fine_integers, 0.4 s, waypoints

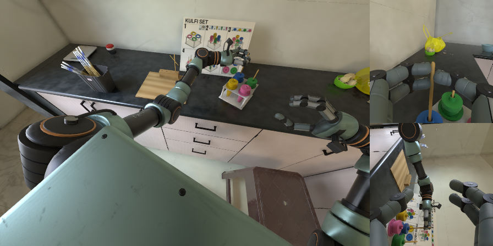R 479 -103 251, 0 100 0, 0 0 100, 52, tips 0 -35 146, 12 34 147, -12 34 147. L 787 87 212, 58 -81 0, -81 -58 0, 1, tips 0 11 130, 12 -7 130, -12 -7 130. Base. Head 32 57. Camera 114 37 544, 46 29 -84, 53 -85 0
47872,-10301,25137,-32,-22235,-22185,5249,0,-3533,14569,1152,3423,14672,-1152,3429,14700,78684,8738,21243,16502,-8498,16478,85,0,1056,12989,1151,-746,12988,-1152,-732,13016,0,0,0,5570,9948

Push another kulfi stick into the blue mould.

47930,-10249,25191,-31,-22239,-22181,5287,0,-3556,14573,1152,3452,14676,-1152,3455,14703,78683,8720,20183,16506,-8504,16479,0,0,799,12851,1151,-483,12836,-1152,-535,12911,20,9,3,5456,9954
